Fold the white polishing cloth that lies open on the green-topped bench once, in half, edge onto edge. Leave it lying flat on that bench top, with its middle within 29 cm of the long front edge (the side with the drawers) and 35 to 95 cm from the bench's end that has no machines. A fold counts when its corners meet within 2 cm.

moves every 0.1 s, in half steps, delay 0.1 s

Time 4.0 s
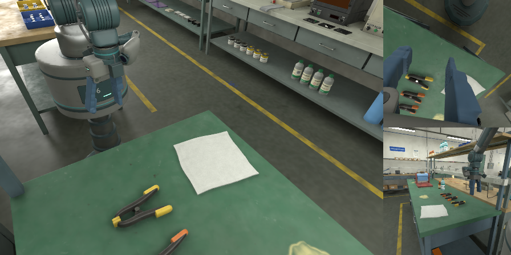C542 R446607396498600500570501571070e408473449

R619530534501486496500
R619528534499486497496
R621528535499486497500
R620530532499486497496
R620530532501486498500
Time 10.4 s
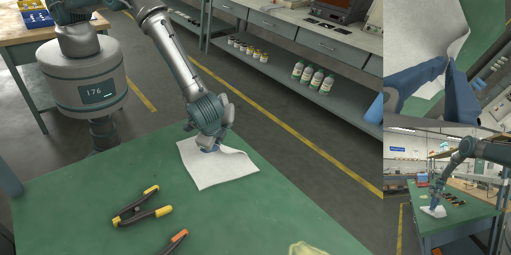C542 R521647391524588541544453576003e452532420

R455490477514528490500
R462490489506532494500
R466490497504534498500
R468488498504536498500
R469486499501536498500
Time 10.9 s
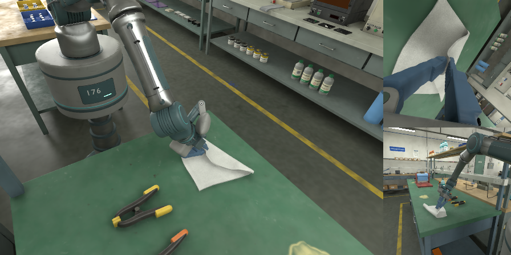C542 R511645387542582540558442557003e442526413

R473484501501536498500
R478478500500536500500
R481470499502536501500
R487462498500536500500
R491458499500536500500
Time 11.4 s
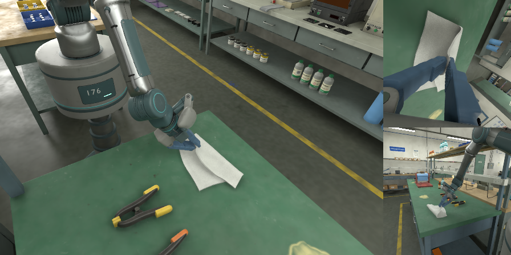C542 R505639386553581525573441534003e436514416

R497454498500536500500
R498450496500536500500
R498448496500536500500
R497448498500534500500
R498466499500522500500
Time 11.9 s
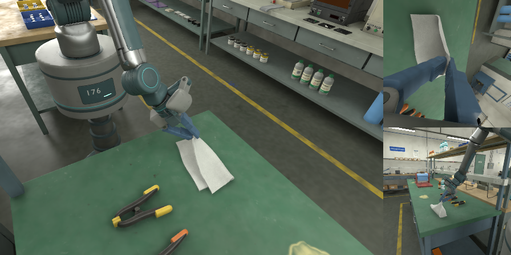C542 R505627385559581506580441509003e431500424

hold
hold
R499498502
hold
R497496505
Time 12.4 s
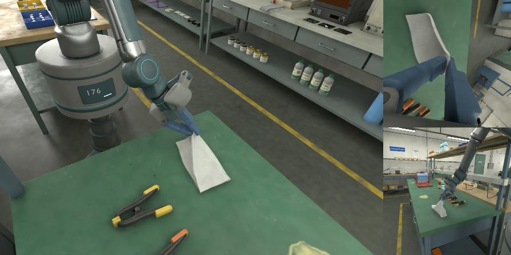C542 R505625385559581502581441503003e430497427

hold
hold
hold
R492520519506514502500
R485542533512526501500
R482552538512530501500
